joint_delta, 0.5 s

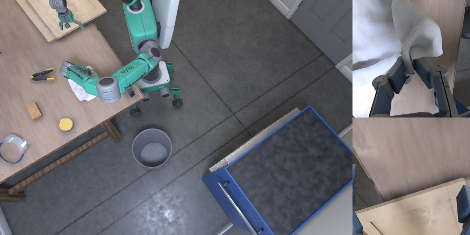R joints 101 28 93 103 -79 -96 -4, 463 -115 974, 0 0 -100, 98 -17 0, 114. L joints 126 42 48 110 -41 -64 -13, 415 209 921, -29 -33 -90, -75 -50 43, 3. Torso joints 237. Base. Camera 124 1041 2225, -13 -30 -95, -97 25 5

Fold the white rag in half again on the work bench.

R500500500501501500500500 L360475510253584376348497 B500500500
